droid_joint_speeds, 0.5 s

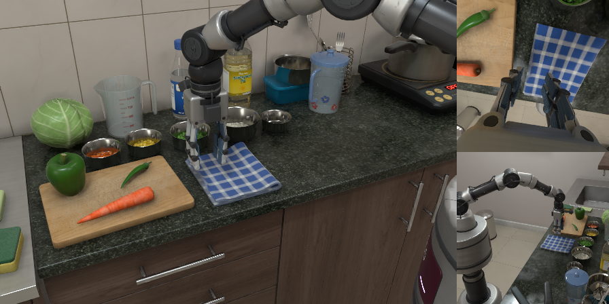R joints 14 63 60 0 56 32, 637 -156 85, 1 0 -100, -72 -69 0, 48. Torso joints 130. Camera 290 625 610, 30 -80 -52, -93 -36 0

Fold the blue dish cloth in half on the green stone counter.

[0.02, -0.58, 0.82, 0.01, -0.24, -0.03, 0.05, 0.000]
